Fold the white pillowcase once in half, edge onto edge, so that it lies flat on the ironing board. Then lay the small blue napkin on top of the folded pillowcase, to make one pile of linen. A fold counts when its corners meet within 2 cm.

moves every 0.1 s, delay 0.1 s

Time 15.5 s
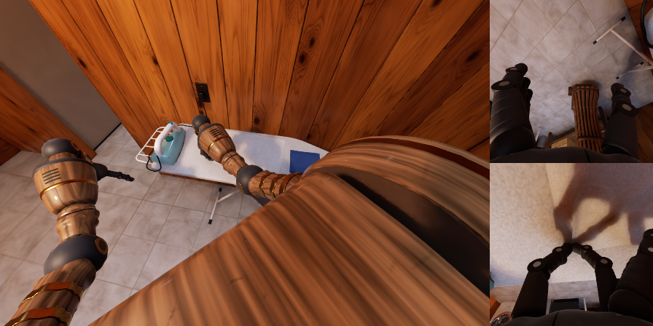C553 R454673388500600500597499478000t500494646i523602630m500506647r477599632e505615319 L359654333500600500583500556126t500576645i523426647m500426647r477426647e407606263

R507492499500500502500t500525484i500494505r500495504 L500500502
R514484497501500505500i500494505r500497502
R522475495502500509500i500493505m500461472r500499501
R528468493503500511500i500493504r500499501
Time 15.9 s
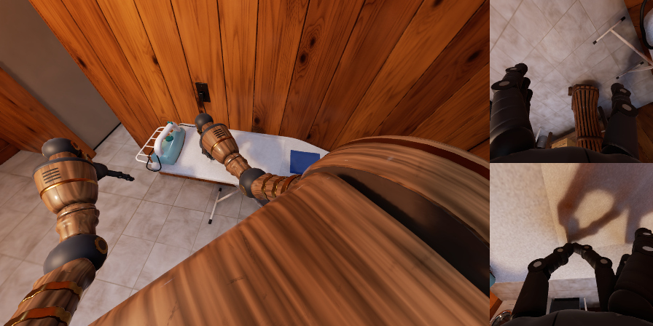C553 R457669386497600500597503478000t500496644i523595636m500506647r477591639e509619316 L360654333500600500583500556126t500576645i523426647m500426647r477426647e408605263

R532467491502500511500i500493504r500498501
R535470491501500510500i500493504r500498501
R539475492501500509500t500503498i500496502m500490495r500503498
R542480491501500508500t500502498i500501499m500491496r500508494
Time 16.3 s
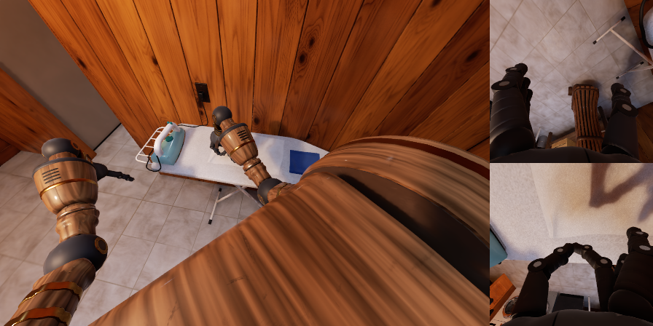C553 R470656383481598504596519478000t500496644i523586641m500506648r477586642e525628314 L359653333500600500583500556126t500576645i523426647m500426647r477426647e407606263

R544485490501500505500t500502498i500501499m500491496r500508495
R545489489t500505497i500493503m500488494r500500499
R542492490t500503498i500493504m500492496r500496502
R535495492t500501498i500497502m500495497r500499500
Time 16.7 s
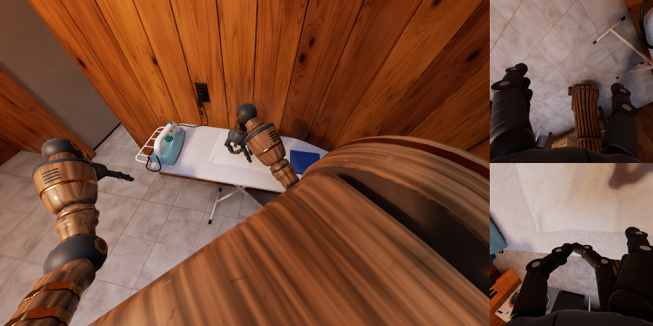C553 R488649379474596507594527478000t500494645i523585641m500507648r477591639e550630313 L359653333500600500583500556126t500576645i523426647m500426647r477426647e407606263

R526497495i500505498r500498501
R518498496i500507496r500500499
R510499498t500502499i500507496r500501499
Ri500505497
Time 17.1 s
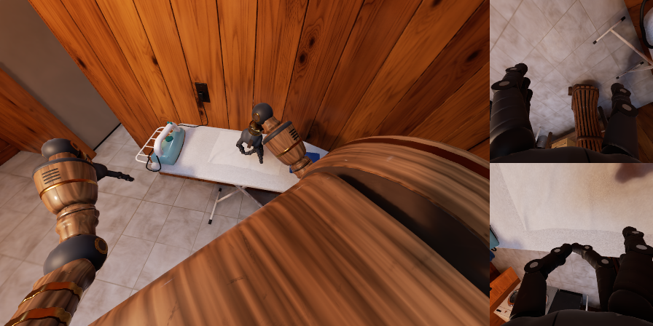C553 R501647376474596507594527478000t500493644i523584642m500506647r477587640e567627314 L359654333500600500583500556126t500576645i523426647m500426647r477426647e407606263

Ri500504498r500503499
Rr500502499
R499500500t500502499i500502499m500496498
R491500501t500498500i500503498m500500499r500502498
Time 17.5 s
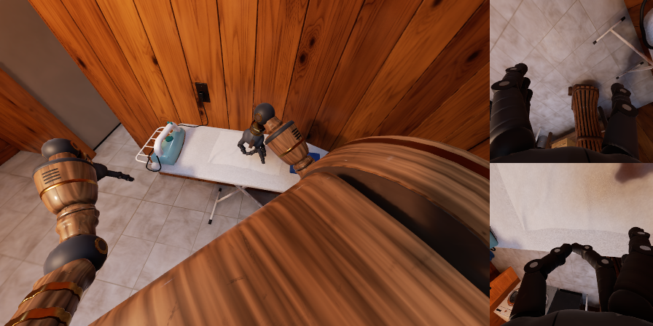C553 R502648376474596506594527478000t500492644i523590639m500506647r477590639e569626314 L359654333500600500583500556126t500576645i523426647m500426647r477426647e407606262

R479502504t500488500i500508494m500511500r500508494 L501499499
R464504507t500481501i500511491m500519501r500511492 L499500500
R453506510t500482501i500510492m500518501 L498501500
R450508510m500512500r500506495
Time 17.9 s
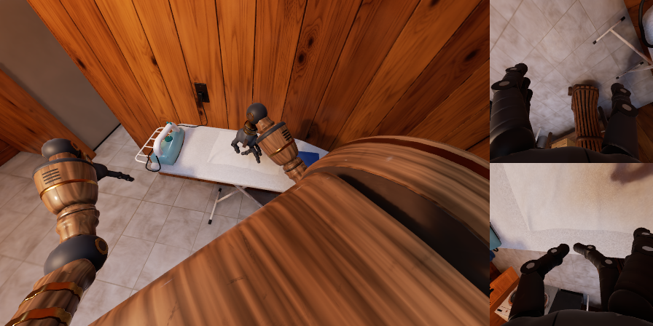C553 R492649378473596506594527478011t500485644i523596634m500514647r477596634e555630314 L359653333500600500583500556126t500576645i523426647m500426647r477426647e407606263

R453509510500500499500t500494500
R455512510499500496500t500498500m500501500
R457516509499500494500 L502499500
R461518508500500493500m500499500
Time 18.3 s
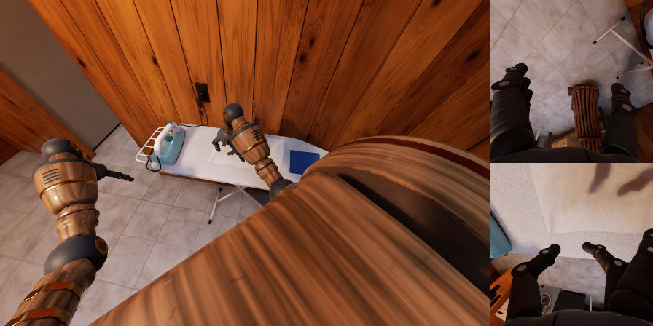C553 R472653383476597504595524478035t500473645i523603629m500526647r477602630e529628314 L359653333500600500583500556126t500576645i523426647m500426647r477426647e407606263

R466516507500500494500t500501500
R475512505500500495500
R484508504500500497500m500499499
R492504502t500501500
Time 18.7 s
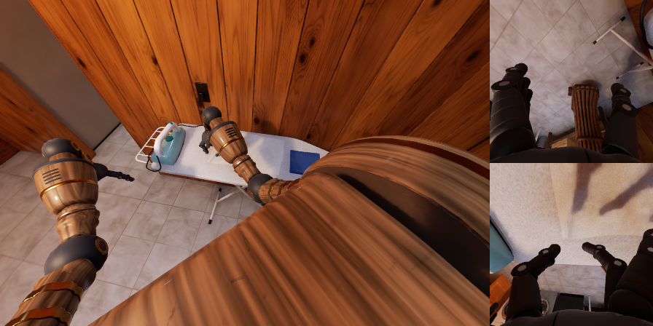C553 R457660386485599503597515478034t500473645i523603629m500525647r477602629e513622315 L360654333500600500583500556126t500576645i523426647m500426647r477426647e408606262

Rm500499500
L500499500
hold
Rt500502500m500498500
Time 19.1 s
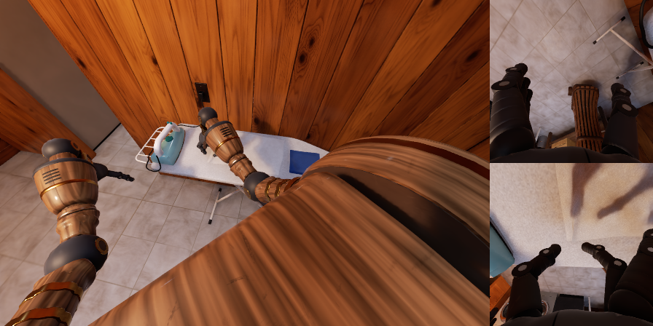C553 R455661386486599503597514479032t500474645i523603629m500524647r477602629e511621316 L359654333500600500583500556126t500576645i523426647m500426647r477426647e407606263

R500504500500501498500t500503499i500499501m500495498r500499501
R500511500499501496500t500501500i500499500m500499500r500501500
R499517500499500494500i500500499
R499521500499500492500i500501499
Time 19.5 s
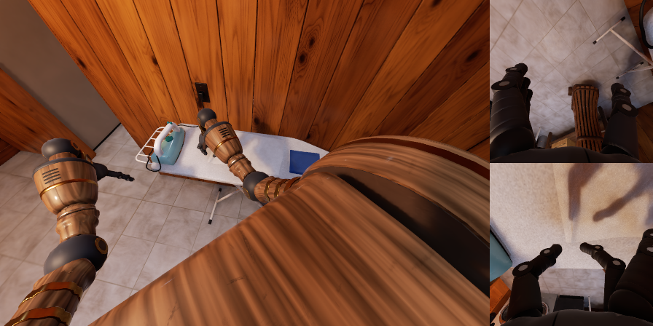C553 R455664387489599502597511478027t500476644i523602630m500521646r477602629e510620316 L359653333500600500583500556126t500576645i523426647m500426647r477426647e407606263

R499519500499500493500
R499514500499500495500i500500501
R500509500499500497500i500500501
R500506500500500498500
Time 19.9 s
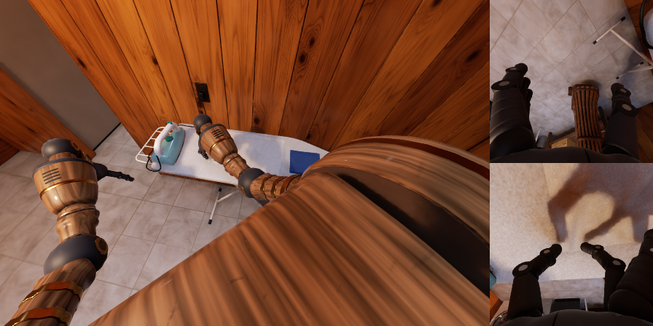C553 R455672387499600500597501478029t500475645i523603628m500522647r477601630e506617317 L359654333500600500583500556126t500576645i523426647m500426647r477426647e407606263

hold
hold
hold
Ri500502498
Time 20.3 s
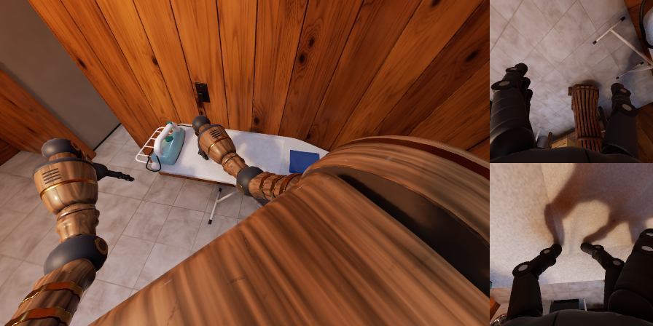C553 R455673387501600500597499478029t500476645i523601631m500522646r477601630e505616318 L359654333500600500583500556126t500576645i523426647m500426647r477426647e407606263

hold
R501503500t500501500
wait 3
Rt500505500i500502498m500495500
R502503499
R503503499
R503503499t500505500m500495500
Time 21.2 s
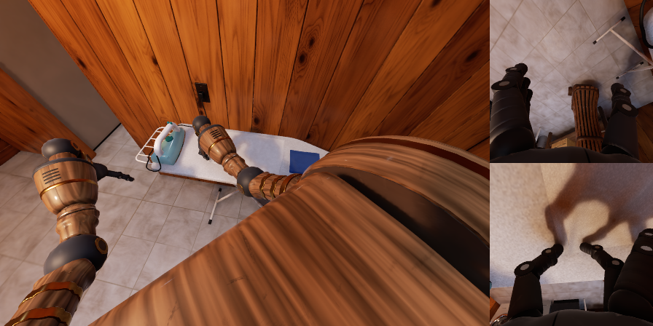C553 R455673387501600500597499478024t500479645i523601631m500521647r477601630e505616318 L359653333500600500583500556126t500576645i523426647m500426647r477426647e407606263

R503503499m500495500
R504503499t500505500m500495500
R504503498t500505500m500495500
R504503498t500505500m500495500
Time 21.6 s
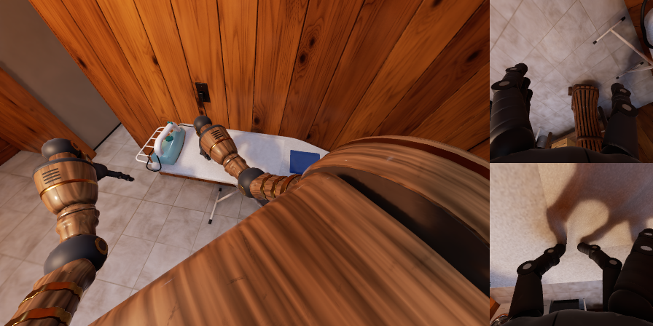C553 R456673387501600500597499478016t500482645i523600631m500516646r477601630e506617317 L359654333500600500583500556126t500576645i523426647m500426647r477426647e407606263

R505503499499500499500t500505500m500495500
R505503499t500505500m500495500 L500500501
R504504499t500505500m500495500
Rt500505500m500495500
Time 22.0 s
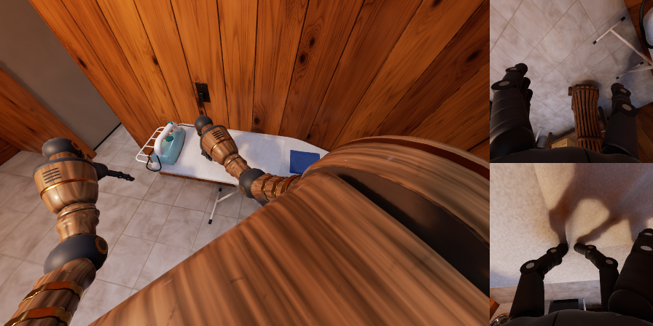C553 R457673387501600500597499478007t500486645i523600631m500511647r477601630e507618317 L360654334500600500583500556126t500576645i523426647m500426647r477426647e407606263

R503504499t500505500m500495500
Rt500505500m500495500
R501504499t500505500m500494500
R501504499t500506500m500494500
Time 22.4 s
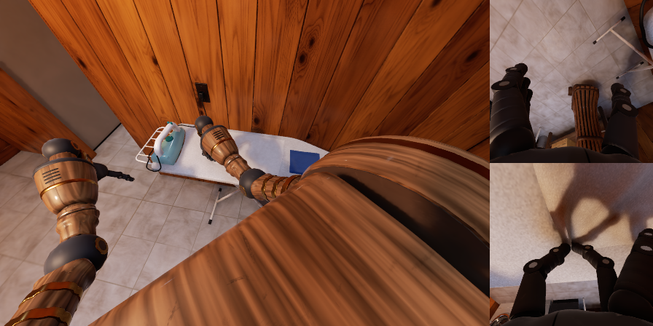C553 R457673387501600500597499478000t500490645i523600631m500507647r477601630e507618317 L359653333500600500583500556126t500576645i523426647m500426647r477426647e407606263

Rt500506499m500498499
Rt500504498m500494497r500501499
Rt500515493i500500499m500478489r500499501
R500500501500500500500t500523487i500497502m500465479r500496503 L500500501
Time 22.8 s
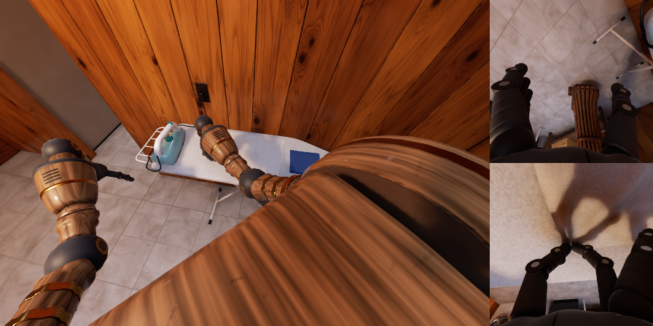C553 R457673387501600500597499478000t500491646i523600631m500508648r477601631e507618317 L359654333500600500583500556126t500576645i523426647m500426647r477426647e407606263

R502497500t500527484i500494505m500460472r500493505
R503494499i500494504r500493506
R505488499500500500500t500529483i500496503r500494505
R504482498i500496502m500468476r500493504
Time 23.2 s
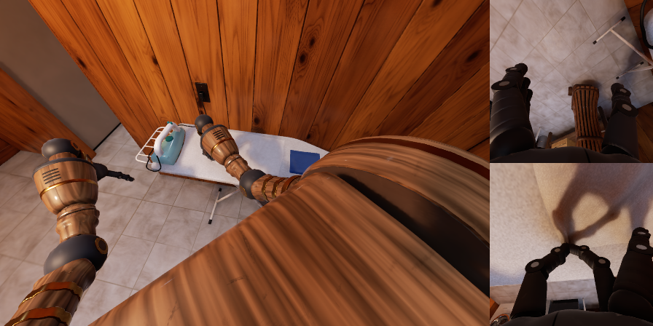C553 R458671386501600500597499478000t500491646i523592638m500500645r477595636e508618317 L359654333500600500583500556126t500576645i523426647m500426647r477426647e407606263

R503481499i500494504r500493504
R502485499i500495503m500467476
R501490500i500494503r500493504
Ri500496502r500493504
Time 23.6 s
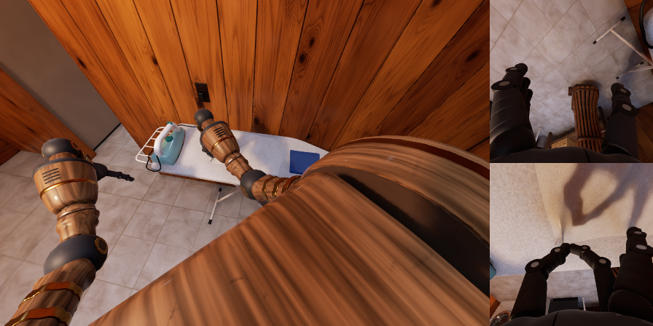C553 R459664386501600500598499478000t500491646i523587641m500502645r477587640e508619317 L359654333500600500583500556126t500576645i523426647m500426647r477426647e407606263

Rt500524486i500496502m500471480r500493504
Ri500496502r500496502
R501499499500500501500i500497501m500470480 L501499499
Ri500497501m500471480r500498501
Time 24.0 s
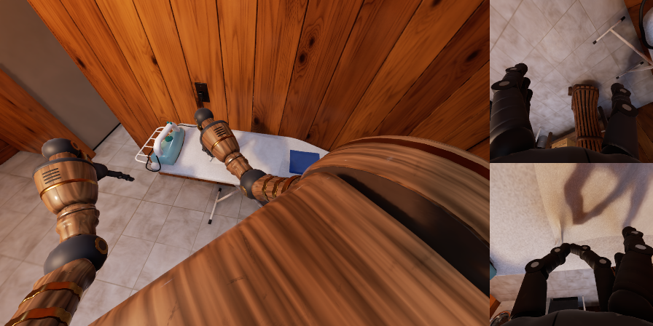C553 R459664386501600500598499478000t500491646i523582643m500502645r477580644e508618317 L359654333500600500583500556126t500576645i523426647m500426647r477426647e407606262

Rt500518490i500493503m500479487r500494503
Rt500511493i500493503m500487492r500493503
Rt500505496i500493503m500495497r500493503
Rt500502498i500495502m500499500r500498501 L499499499
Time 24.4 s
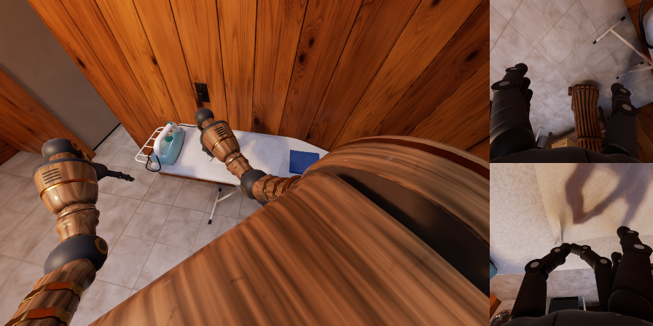C553 R459664386500600500598500478000t500491645i523575646m500503645r477575647e508619317 L359654333500600500583500556126t500576645i523426647m500426647r477426647e407606263

R498501500t500499498i500503499m500503500r500505498
R496504500t500492499i500516492m500511501r500514493
R495508501t500487499i500519490m500517501r500521488 L501500500
R494510502t500487500i500524485m500516501r500518489
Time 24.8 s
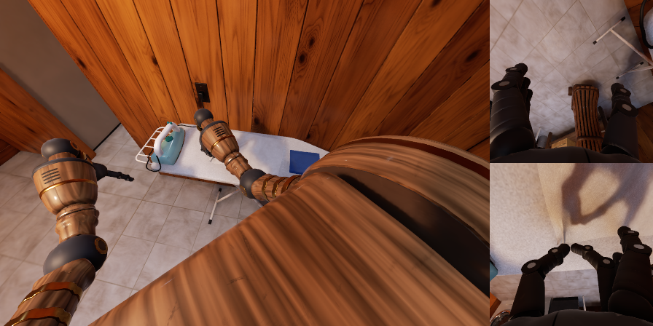C553 R458665386500600500598500478004t500487644i523581644m500509646r477581644e507618317 L359653333500600500583500556126t500576645i523426647m500426647r477426647e407606263

R495512501t500492501i500516489m500510501r500513491
R497513500i500511491m500504501r500511491
R499511500i500505495m500501500
R500508500t500501500m500499500
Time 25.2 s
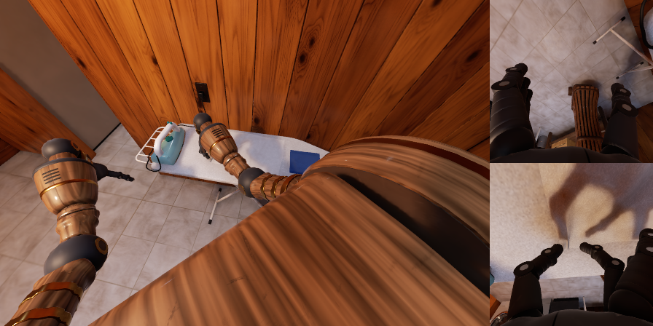C553 R456670386500600499598500478026t500477645i523600631m500521647r477599632e506617317 L359654333500600500583500556126t500576645i523426647m500426647r477426647e407606263

R500505500i500502499
R500504500r500501499
R500503500m500499500
R501503500t500501500
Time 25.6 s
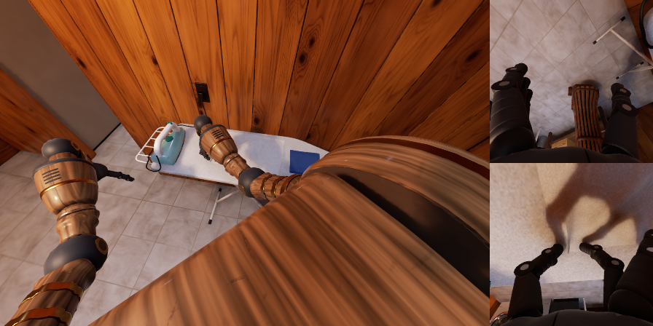C553 R456673387500600500598500478025t500478645i523603628m500521647r477602629e506617317 L359654333500600500583500556126t500576645i523426647m500426647r477426647e407606263

Rt500502500m500496499
Rt500506498i500497502m500489497r500498502
R500502500t500510496i500494505m500484494r500496504
Rt500509497i500494505m500486495r500494505
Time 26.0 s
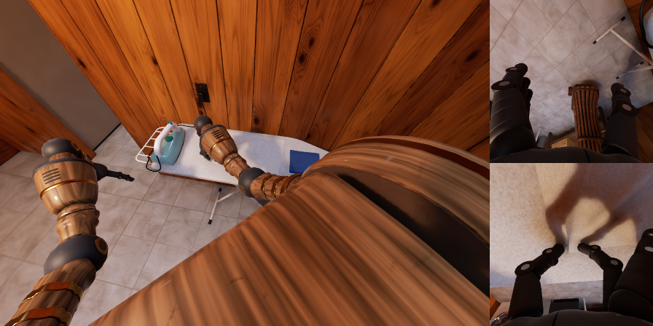C553 R456673387500600500598500478016t500480644i523601631m500515645r477602630e506617318 L359654333500600500583500556126t500576645i523426647m500426647r477426647e407606263

Rt500497502i500503498m500507503r500502499
Rt500493503
Rt500491504m500512504
Rt500492503m500507502
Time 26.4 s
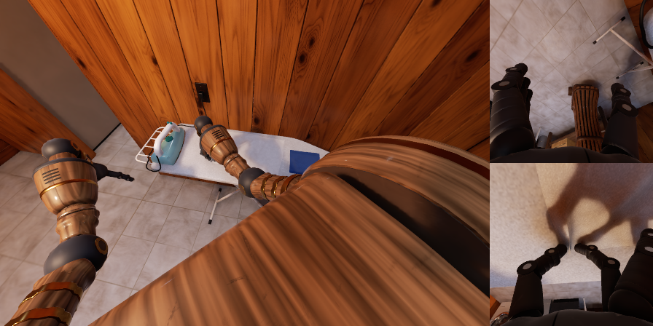C553 R456673387500600500598500478013t500483644i523601630m500514645r477602629e506617318 L359654333500600500583500556126t500576645i523426647m500426647r477426647e407606263

R500502500t500493502m500506501
R500503499t500493502m500505501
Rm500505501 L500500500
R501503500 L500500502
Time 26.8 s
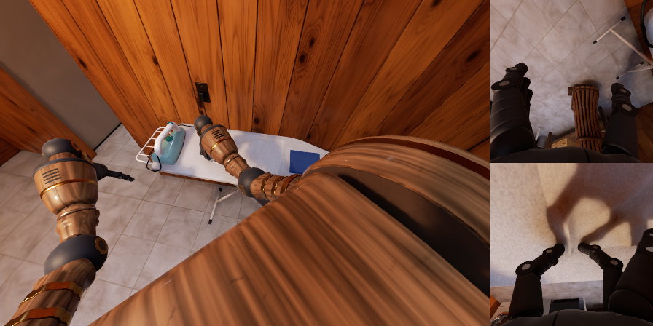C553 R456673387500600500597500478021t500480645i523602630m500518646r477602630e506617318 L359653334500600500583500556126t500576645i523426647m500426647r477426647e407606263

hold
hold
Rm500503501
Rt500494501m500505501
R499503500t500485501m500514501
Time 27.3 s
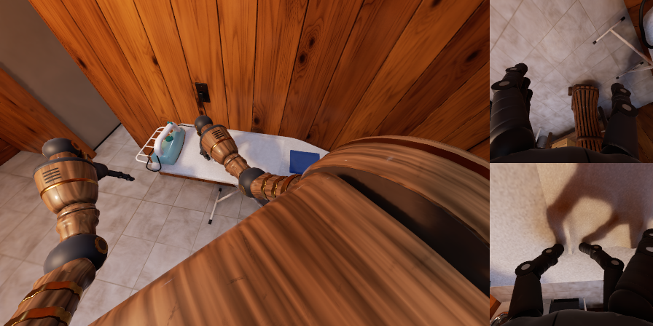C553 R456673387500600500598500478023t500479645i523602630m500520646r477602630e507617318 L359653334500600500583500556126t500576645i523426647m500426647r477426647e407605263

R497503500t500483500m500515501
R496503500t500483500m500515501
R497503500m500512501
R497502500m500510501
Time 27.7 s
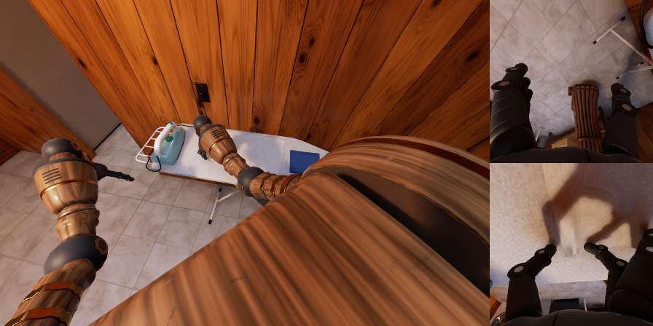C553 R455673387500600500598500478047t500464645i523602630m500529646r477602630e506616318 L359654333500600500583500556126t500576645i523426647m500426647r477426647e407606263

R498502500t500504500
R499503500t500508500m500506501
hold
Rt500507499m500503501
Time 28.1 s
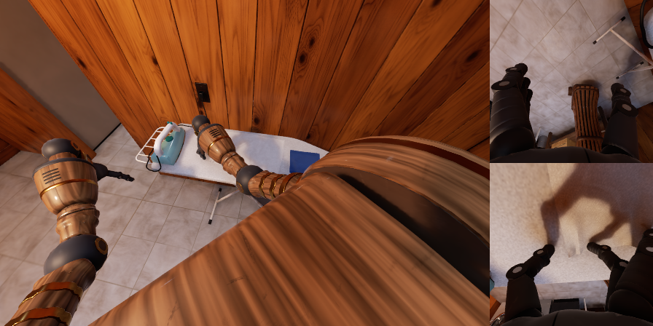C553 R453673387500600500598500478050t500465645i523602630m500533646r477602630e505615319 L359654333500600500583500556126t500576645i523426647m500426647r477426647e407606263

Rt500506499m500502501
Rt500505499m500501501
Rt500502500m500500501
R500500500m500503501
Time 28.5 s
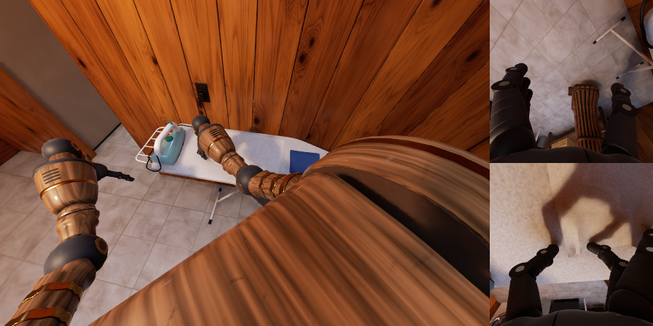C553 R454673387500600500598500478044t500471645i523602630m500532646r477602630e505615319 L359654333500600500583500556126t500576645i523426647m500426647r477426647e407606263

R500497500t500508500m500492500
R500493500t500511500m500488500
R502490498
R504489498t500505500m500488500
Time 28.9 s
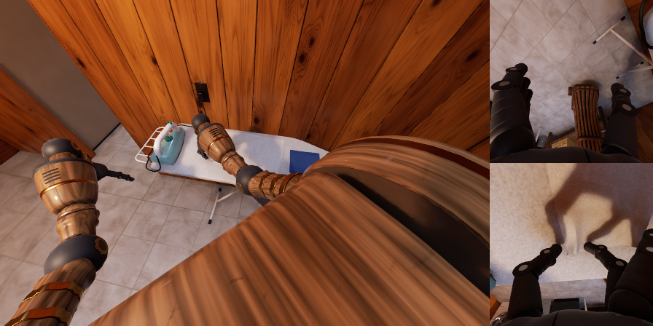C553 R454671387500600500598500478030t500477645i523602630m500525647r477602630e505615318 L359654333500600500583500556126t500576645i523426647m500426647r477426647e407606262

R504492498t500503500m500495500
R504496499t500502500m500495500
R504499499t500507498i500499501m500491497r500499500
R505499499t500501500i500500499m500498499r500501499
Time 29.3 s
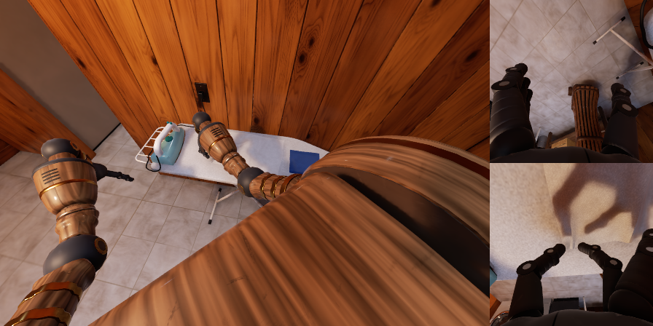C553 R456669387500600500598500478018t500482645i523602629m500518647r477602630e506616318 L359654333500600500583500556126t500576645i523426647m500426647r477426647e407606263

R504499499t500506498i500498501m500490496r500499500
R503499500t500498501i500501499m500503501r500503498 L502499500
Rr500504496
Rr500504496 L500500500
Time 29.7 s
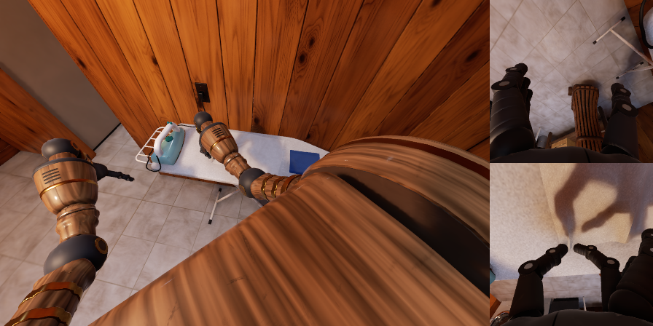C553 R457668387500600500598500478009t500485644i523602629m500512645r477599632e507617317 L359654333500600500583500556126t500576645i523426647m500426647r477426647e407606263

R500500499
hold
hold
R500501500
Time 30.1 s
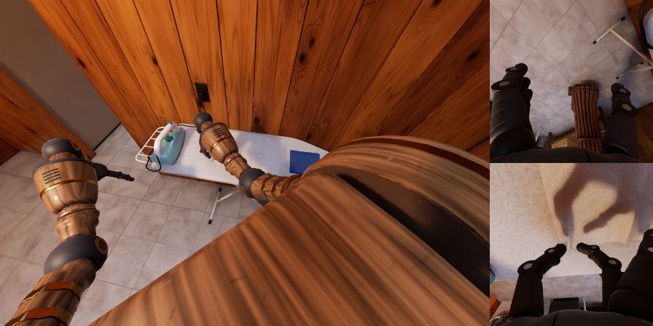C553 R457668386500600500598500478015t500483645i523603629m500516646r477602629e507617317 L359654333500600500583500556126t500576645i523426647m500426647r477426647e407606263

R501504500
R501506499
R501509499500500499500
R501508499
